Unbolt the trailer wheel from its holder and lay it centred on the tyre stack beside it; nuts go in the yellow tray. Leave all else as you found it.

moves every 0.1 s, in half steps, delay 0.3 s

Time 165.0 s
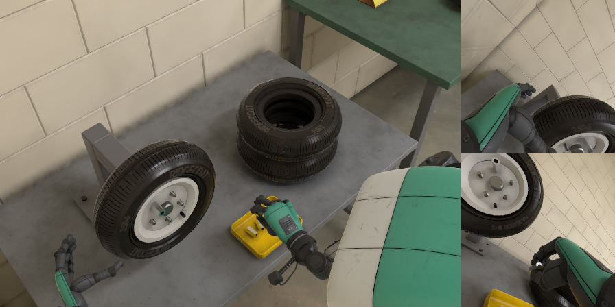C549 R509768439459563566471423557009t515534624i524556625m506560625r490543556l478542550e606718423 L418736395549500587587500451096t515521618i521385619m504385620r487384617l472387596e482741288

R529528523476530509500
R512512510488516504500
hold
hold
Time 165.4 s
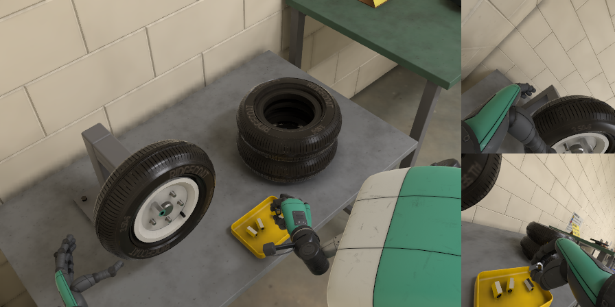C549 R521780447469577555507444582009t515534624i524556625m506560625r490543556l478542550e608721420 L418736395549500587587500451096t515521618i521385619m504385620r487384617l472387596e482741288

R500512504498500498500
R500530506496500498500
R500548506496500498500
R500554506496500496500e486514494
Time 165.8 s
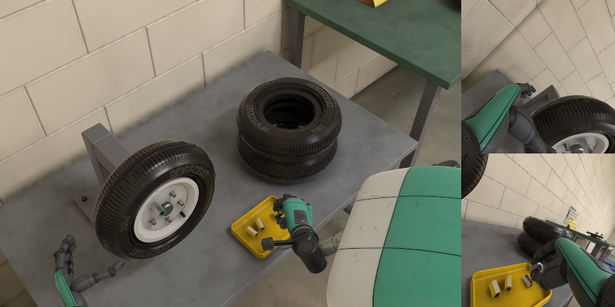C549 R522781448470579554511447584009t515534624i524556625m506560625r490543556l478542550e608721420 L418736395549500587587500451096t515521618i521385619m504385620r487384617l472387596e482741288

R502554508494500496500
R502546508494500498500t500510497i499496499m500495498
R502536506496500498500t500503499i500499499m500498499
R500524502498500498500t500499500i500501500m500501500
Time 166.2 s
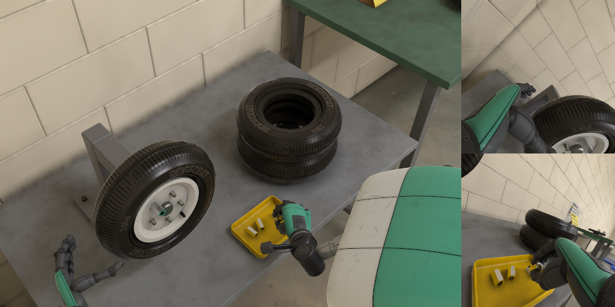C549 R522791449472581552510449585009t515534624i524556625m506560625r490543556l478542550e606724418 L418736395549500587587500451096t515521618i521385619m504385620r487384617l472387596e482741288

R500512500t500499500i500501500m500501500
Rt500498500i500502500m500502500
Rt500498500i500503500m500502500
R500500500t500494500i500507500m500505500r500499501l500499501
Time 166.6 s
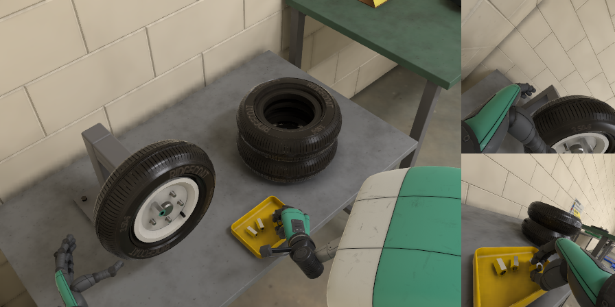C549 R522798450473583549509451587012t515532624i525557625m506561625r490543556l478542550e604726417 L418736395549500587587500451096t515521618i521385619m504385620r487384617l472387596e482741288

Rt500493500i500511500m500507500r500499502l501497503
Rm500506500r500498506l500499504
Ri499506500r500499504l500499503
R502496500t500497500r500497504l501500505
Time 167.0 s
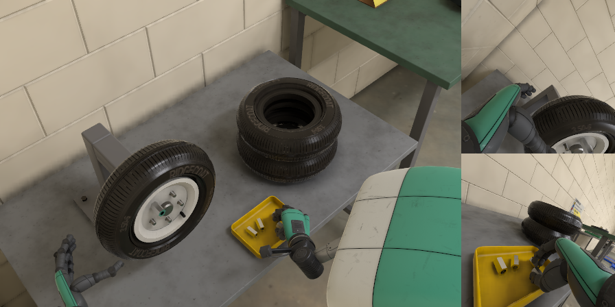C549 R522798450473583549509451587020t515528624i524562625m506565625r490543556l478541551e604726417 L418736395549500587587500451096t515521618i521385619m504385620r487384617l472387596e482741288

R506480494498506506500t500497501r500499505
R510460490498514512500t499497501l501500504
R511438482499522518500l500500502e516500495
R505424476499530524500t500501500e517516481
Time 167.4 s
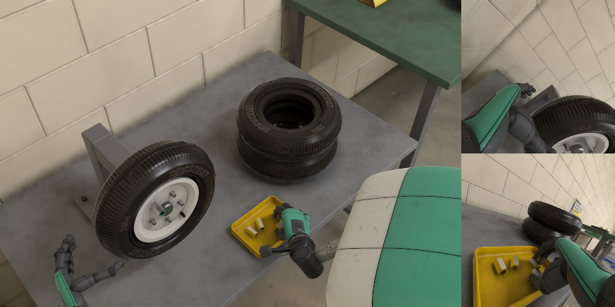C549 R522797450473583549510451587030t515525624i524570625m506570625r490540562l479539556e604726417 L418736395549500587587500451096t515521618i521385619m504385620r487384617l472387596e482741288

R485416464499540538500r500500501e499544458
R461416455500548550500e472572431
R436420446500552562500e441592400
R420428441498552570500e412590387
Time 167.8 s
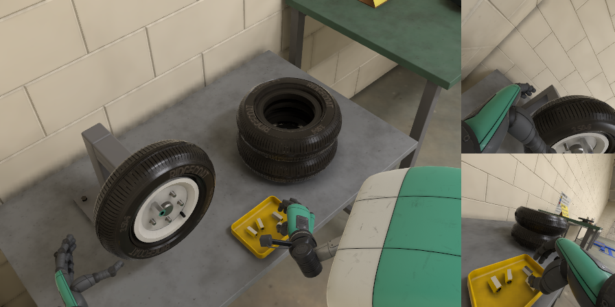C549 R523784447470579553531456584032t515523625i524570625m506570625r490540565l479539559e607726416 L419736395549500587587500451096t515521618i521385619m504385620r487384617l472387596e482741288

R414432439496550576500
R410432439493546578500
R410430439491542580500
R410432439487536582500e402508431
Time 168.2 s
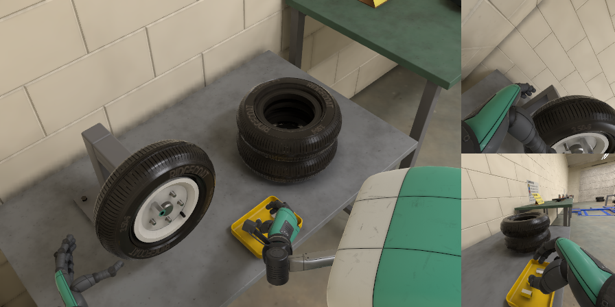C549 R510768436459564565573481566031t515524625i524570625m506570625r490540566l479539559e597742398 L418736395549500587587500451096t515521618i521385619m504385620r487384617l472387596e482741288

R410432439485530587500e416498437
R410432441483524589500e426492444
R410432439479518589500e437486474
R412432441477512589500e446478508
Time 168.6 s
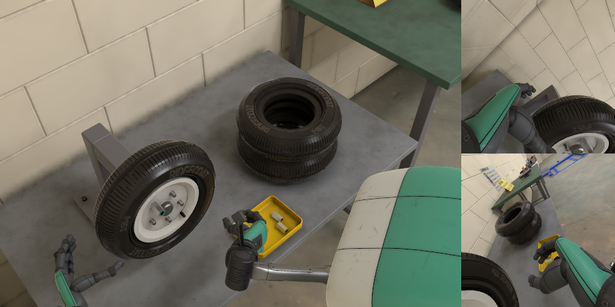C549 R491753424448542574585532541031t515524625i524570625m506570625r490540566l479539559e576748383 L418736395549500587587500451096t515521618i521385619m504385620r487384617l472387596e482741288

R410432443475506589500e457474531
R412436449471502589500e465474535
R423452474467498579500e481486523
R436470504466496565500e495494516
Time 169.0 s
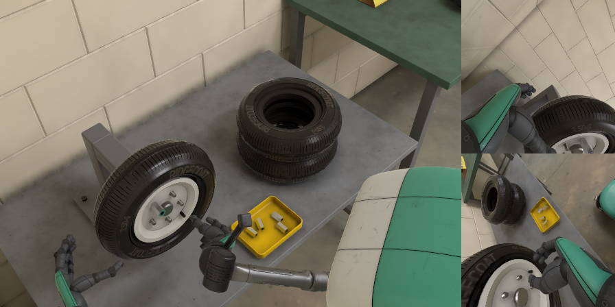C549 R472739412439516578552582524031t515524625i524570625m506570625r490540566l479539559e562745377 L418736395549500587587500451096t515521618i521385619m504385620r487384617l472387596e482741288

R451488526468496547500e502498514
R465496533473498535500e504498510
R477500529481498523500
R485502521488498514500
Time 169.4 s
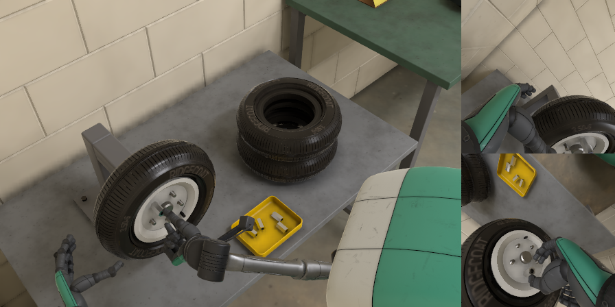C549 R457729409435500576504600503031t515524625i524570625m506570625r490540566l479539559e556741381 L418736395549500587587500451096t515521618i521385619m504385620r487384617l472387596e482741288

R492502510494498508500
hold
hold
hold
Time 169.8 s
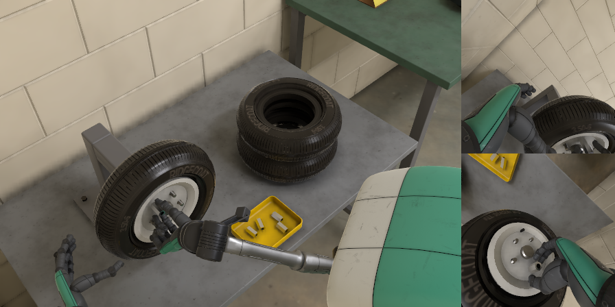C549 R452729414435500576488599490031t515524625i524570625m506570625r490540566l479539559e556741382 L418736395549500587587500451096t515521618i521385619m504385620r487384617l472387596e482741288

hold
R502498500502500498500t500503500i500499500m500497500
R502498498502500496500t500506500i500496500m500495500
R500498498504500496500
Rt500505500i500496500m500495500
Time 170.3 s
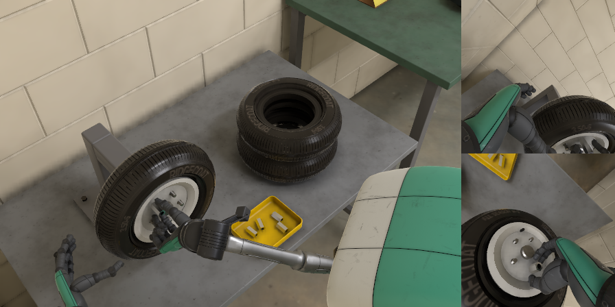C549 R452729414435500576488599490031t515524625i524570625m506570625r490540566l479539559e557741382 L418736395549500587587500451096t515521618i521385619m504385620r487384617l472387596e482741288

R500500500504500496500t500505500i500496500m500495500
R500500500504500494500m500495500
R500500500512500486500t500505500i500496500m500495500
R500500500521500475500t500501500i500496500m500495500
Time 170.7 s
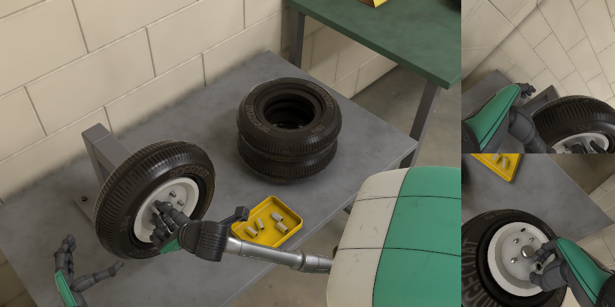C549 R452729414435500576490599492019t515530625i524565625m506563625r490540566l479539559e556741382 L418736395549500587587500451096t515521618i521385619m504385620r487384617l472387596e482741288

R500500500527500469500m501500500e481484517
R500500500527500469500t500502499i500500501m500499499
R502498502527500469500t500514496i499496499m500495497r500500499l500500499
R502498500527500469500t502523492i498491497m499489495r500500497l500500497e480482513
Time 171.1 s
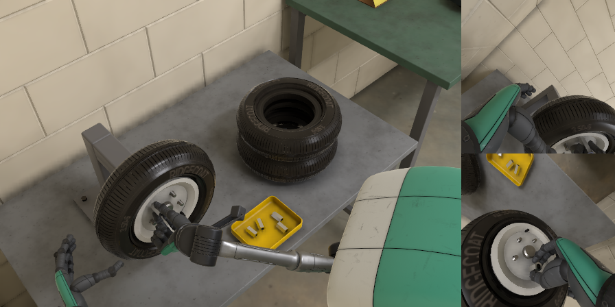C549 R452730414435500576503600502013t516532625i524561625m506559626r490540566l479539559e554740383 L418736395549500587587500451096t515521618i521385619m504385620r487384617l472387596e482741288

R502500500527500469500t501519494i499493497m500491496l501500497e481478521
R502502500527500469500t500519493i499493497m499489495r500500497
R502502500527500469500t499522492i499493497m500489495r500500497l501501498
R502500500527500469500l500500498e482482509
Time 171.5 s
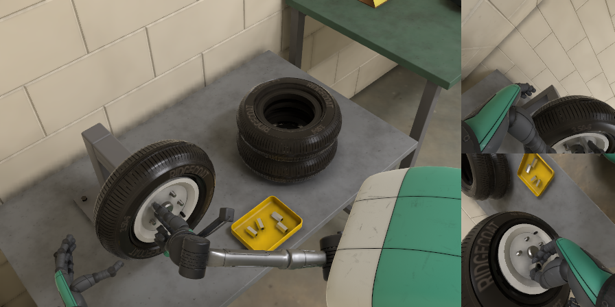C549 R452729414434500576524595521010t517535624i523560625m506559625r491540564l479539557e550736386 L418736395549500587587500451096t515521618i521385619m504385620r487384617l472387596e482741288

R502500500527500469500t498525490i499492497m500489495r500500497l500500498
R502500502529502467500t496527488i499490496m499488494r499500497l500500498
R504500502537502459500t495528488i498489496l500501498e478474515
R504498502546500448500t493527488r500501498l500501498
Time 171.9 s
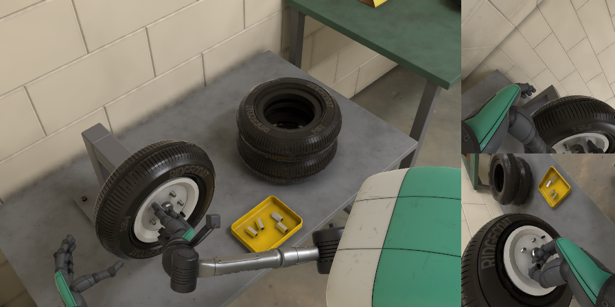C549 R452730414434500575544581538009t520535625i523560625m506558625r491540561l479540555e546732388 L418736394549500587587500451096t515521618i521385619m504385620r487384617l472387596e482741288

R504498502562500430500r500501498e476468515
R504498502573500416500t489526488l500501499
R504496502581502407500
R506496502583500407500t485525488i499487495m501493496r500501499l500501499e510510502
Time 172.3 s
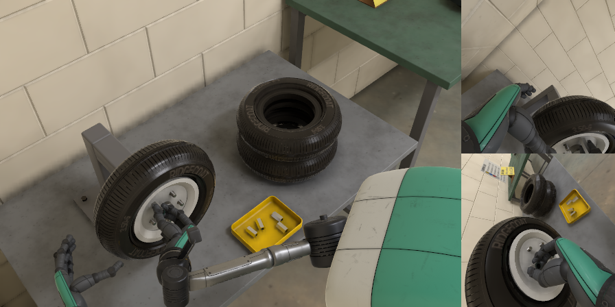C549 R452730414434500575565550557006t525537624i523560625m505555624r490540558l479541552e542727391 L418736395549500587587499451096t515521618i521385619m504385620r487384617l472387596e482741288

R506494502585500407500e536536501
R506494502585500407500t484524489m501496498r500502499e554544512
R504492500585500407500
R504492500583500407500t485526487i497489496
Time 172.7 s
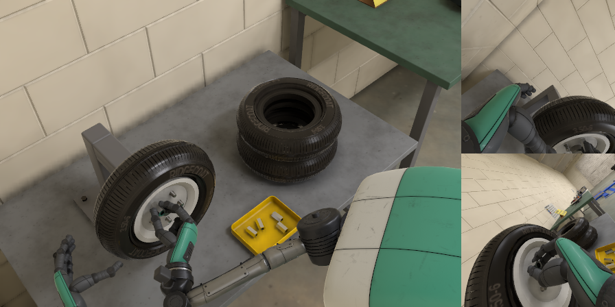C549 R452730414434501575571468563003t525538623i524560625m505552623r490541557l478542551e540724392 L418736395549500587587499451096t515521618i521385619m504385620r487384617l472387596e482741288

R502492500583498407500
R502494500583498407500e559458598
R502496500585498407500t496527488i497490496m500490495
R502498500583498405500t506524491i498491497m499487494e561432592
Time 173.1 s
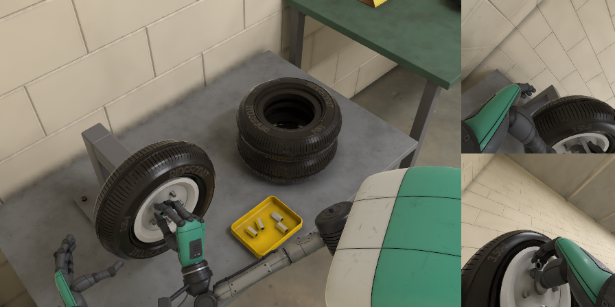C549 R452730414435501576527407524007t515535624i525560625m506555624r490543556l478542551e551729399 L418736395549500587587499451096t515521618i521385619m504385620r487384617l472387596e482741288

R502504498583498403500t515513496i498490497
R502504498581498403500t515512496e552416572
R502506500581498403500i497488496m499488494
R502506500577498409500t514513495e525414545
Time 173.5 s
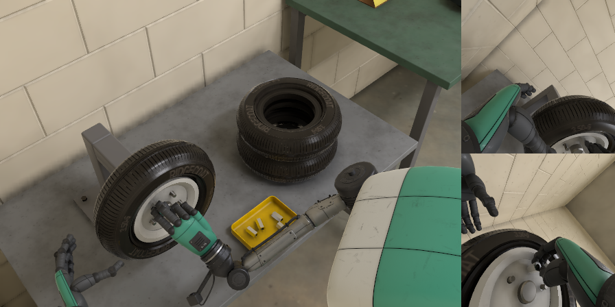C549 R452729414436500576463412469000t502551617i524558624m507554624r490543556l478542551e562719418 L419736395549500587587500451096t515521618i521385619m504385620r487384617l472387596e482741288

R502506500550496440500m498486493
R502508500519498473500
Ri498487495
R504508502t514514495
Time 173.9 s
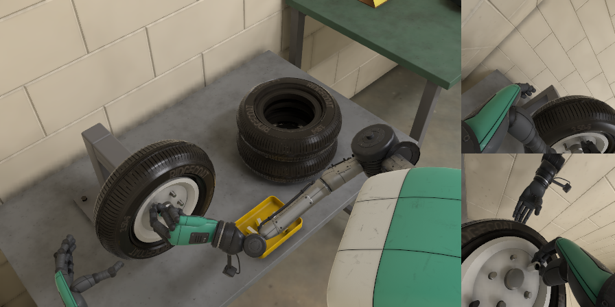C549 R452728414435499576426477437000t504551618i524559625m508555625r490543556l478542551e570703430 L418736394549500587587500451096t515521618i521385619m504385620r487384617l472387596e482741288

Rt514513495
R504506502500500498500t512504499i498493497m498492495r500499502l500499501
R504506504502500496500t509487504i499503499m499503498r500498506l501499503
R504508504502500494500t507476506i500510500m500512499l501498507
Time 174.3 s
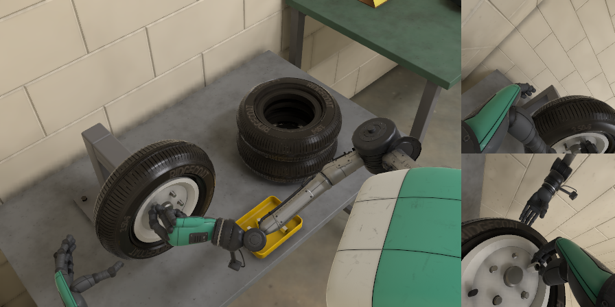C549 R452728413435499576426483435000t504552618i525557625m508555626r490543556l478542551e571699431 L418736394549500587587500451096t515521618i521385619m504385620r487384617l472387596e482741288

R504506502496500502500t507474506i500511501m499512500l500499504
R500506500469500535500t511478504i499509501r500500502
R498500498438500570500t507490501i499504500r500500502l500500502e489574468
R500502496421500591500t504498500i499500500m499501500
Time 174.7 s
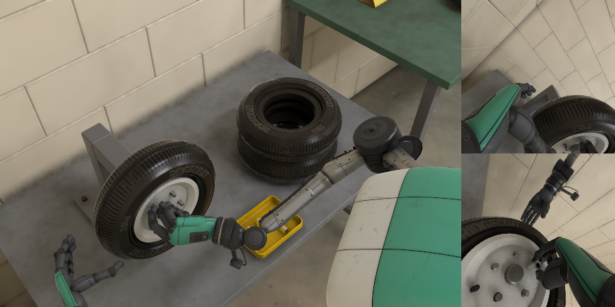C549 R453729414435500576425485435013t508536622i524564625m508563625r490541561l479540556e571699431 L419736395549500587587500451096t515521618i521385619m504385620r487384617l472387596e482741288

R500498494417500597500t500502500r500500502e456584437
R500502494415498597500t503502500r500500502l500500501
R498500498415500599500e437572414
R500502498415500597500r500500502
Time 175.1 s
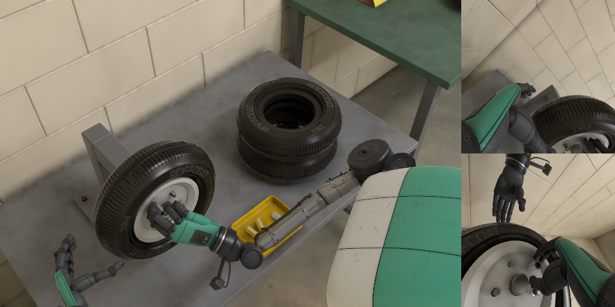C549 R453729414435500576446429454030t512524624i523570625m506569625r490541564l478540558e569710426 L419736395549500587587500451096t515521618i521385619m504385620r487384617l472387596e482741288

R500500498417502597500l501499501e435552400
R502498498415502597500
R500498496415502597500e443524404
R500500498415502595500
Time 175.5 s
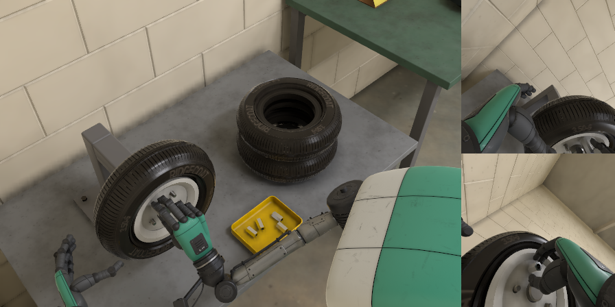C549 R452730414434501575507401507029t515525624i523569626m506569625r490541566l478540559e558725410 L418736395549500587587499451096t515521618i521385619m504385620r487384617l472387596e482741288

R500500498415502595500e454494441
R502500500413502597500e459476477
R500498500415502597500e464462509
R500500498415500595500e481468523
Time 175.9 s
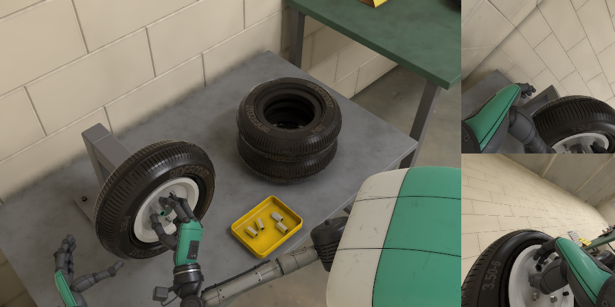C549 R452729414434500575563445555029t515525624i523569626m506569625r490541566l479539560e547731391 L418736395549500587587500451096t515521618i521385619m504385620r487384617l472387596e482741288

R500500498415500593500
R500498498415500593500
R500500498415500593500t500501500i500497500m500497500
R500498500417500595500t500504500i500495500m500495500
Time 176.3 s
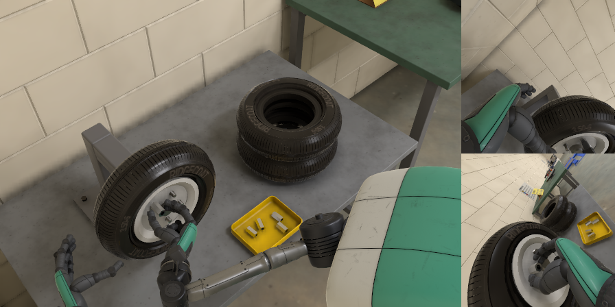C549 R452730414434499576571532562029t515525624i523569626m506569625r490541566l479539560e541726391 L418736395549500587587499451096t515521618i521385619m504385620r487384617l472387596e482741288

R502498502417500595500i500494500m500495500e557552476
R502498502419500595500i500494500m500495500
R502498500425500588500t500503501i500494500m500495500
R502500500452500558500i500494500m500495500
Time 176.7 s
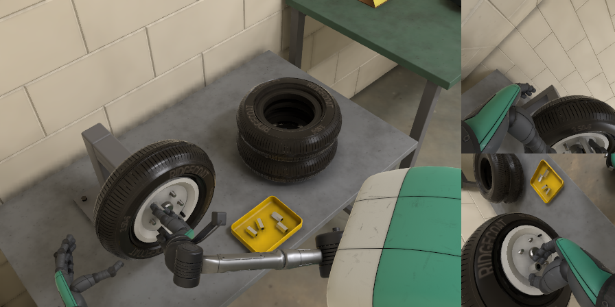C549 R452730414435500576526594522023t515527624i523566626m506565625r490541566l479539560e548734387 L418736395549500587587500451096t515521618i521385619m504385620r487384617l472387596e482741288

R502498500t499504500i500494500m500495500
R500498500t499506500i500494500m500500499
Rt500506500i500499500m500500499
R500498500506500494500t500501500i500497499m500497499
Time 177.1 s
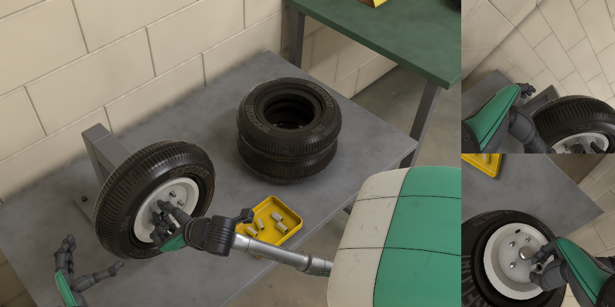C549 R453730414435500576477595480015t516530625i523559626m506561626r490541566l479539560e559743380 L419736395549500587587500451096t515521618i521385619m504385620r487384617l472387596e482741288

R498500498531498463500t501505498i499494498m500493498r500500499l500500499e471480523
R498500498562498430500t501510496i498491497m500491497r500500497l500500498
R498500498579500409500t501515495i498490497m500491497l501500497e437448540
R500498498583500405500t500515495m499493497r500500497e437442538
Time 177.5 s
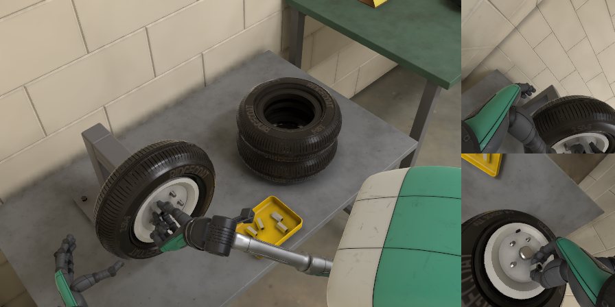C549 R453729414435500576480596483011t515533625i524558626m506561626r490541566l479539560e559743380 L419736395549500587587500451096t515521618i521385619m504385620r487384617l472387596e482741288

R500498498585500403500t499515495i498492497r500500497l501500497e443442534
R500500498585500405500e449444526
R500500498583502405500r499500497l500500498
R500500498583502405500r499500497l500500498e468462511
